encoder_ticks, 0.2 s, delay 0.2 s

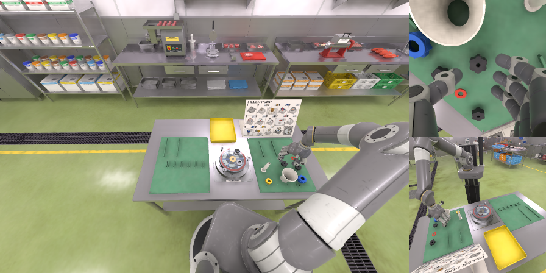R joints 31 53 23 92 -41 47 -83, 632 -149 83, 0 0 -100, 24 97 0, 51, tips 0 -38 176, 30 36 178, 0 36 178, -30 36 178. Torso joints 906. Base. Camera 7 187 911, 55 25 -80, 41 -91 0
2402,2654,2307,3100,1582,2582,1106,51,0,-38,176,30,36,178,0,36,178,-30,36,178,906,0,0,2048

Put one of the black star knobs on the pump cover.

2390,2697,2291,3085,1577,2547,1126,50,0,-38,176,30,36,178,0,36,178,-30,36,178,906,0,0,2048
